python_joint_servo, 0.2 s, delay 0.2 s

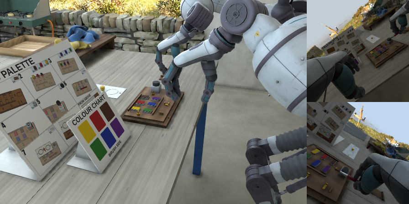R joints 137 27 -91 131 64 -97 103, 586 58 99, 0 -1 -100, 100 -2 0, 6, tips 21 43 153, 30 69 154, 6 70 154. L joints -24 69 96 142 93 -86 27, 421 443 193, -1 0 -100, -100 9 1, 59, tips 21 -18 153, 30 -98 155, 6 -98 155. Torso joints 272. Base. Camera 315 1128 540, 26 -84 -48, -95 -30 -1
right.servo_j([2.394, 0.471, -1.586, 2.278, 1.114, -1.685, 1.804])
right.gripper.move(0.006)
right.move_thumb(0.021, 0.043, 0.153)
right.move_index(0.030, 0.069, 0.154)
right.move_middle(0.006, 0.070, 0.154)
left.servo_j([-0.413, 1.207, 1.668, 2.476, 1.632, -1.503, 0.470])
left.gripper.move(0.059)
left.move_thumb(0.021, -0.018, 0.153)
left.move_index(0.030, -0.098, 0.155)
left.move_middle(0.006, -0.098, 0.155)
torso.move(0.272)
base.move(0.000, 0.000, 0.000)

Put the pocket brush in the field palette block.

right.servo_j([2.395, 0.308, -1.578, 2.220, 1.134, -1.722, 1.896])
right.gripper.move(0.000)
right.move_thumb(0.023, 0.056, 0.149)
right.move_index(0.030, 0.061, 0.152)
right.move_middle(0.006, 0.067, 0.153)
left.servo_j([-0.413, 1.205, 1.666, 2.476, 1.631, -1.501, 0.469])
left.gripper.move(0.060)
left.move_thumb(0.022, -0.018, 0.153)
